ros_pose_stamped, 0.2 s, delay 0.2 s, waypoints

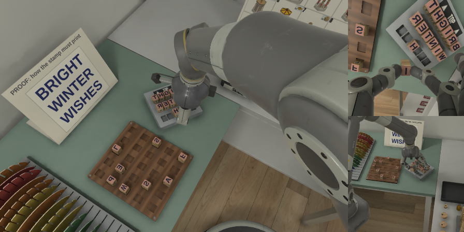R 615 4 90, 5 -5 -100, 69 -72 7, 13, tips 0 -19 175, 30 95 177, 0 17 177, -30 95 176. Camera 310 263 749, 40 -28 -87, -51 -86 5
pose: {position: {x: 0.6146, y: 0.0042, z: 0.0900}, orientation: {x: 0.928, y: 0.371, z: 0.014, w: 0.030}}
gripper: {position: 0.0128}
thumb: {thumb_x: 0.0000, thumb_y: -0.0192, thumb_z: 0.1753}
index: {index_x: 0.0303, index_y: 0.0948, index_z: 0.1765}
middle: {middle_x: 0.0000, middle_y: 0.0169, middle_z: 0.1770}
ring: {ring_x: -0.0303, ring_y: 0.0951, ring_z: 0.1763}

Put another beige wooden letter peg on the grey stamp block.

pose: {position: {x: 0.6464, y: -0.0226, z: 0.0874}, orientation: {x: 0.999, y: 0.012, z: 0.000, w: 0.034}}
gripper: {position: 0.0000}
thumb: {thumb_x: 0.0000, thumb_y: -0.0097, thumb_z: 0.1718}
index: {index_x: 0.0303, index_y: 0.0947, index_z: 0.1766}
middle: {middle_x: 0.0000, middle_y: 0.0025, middle_z: 0.1715}
ring: {ring_x: -0.0303, ring_y: 0.0951, ring_z: 0.1764}
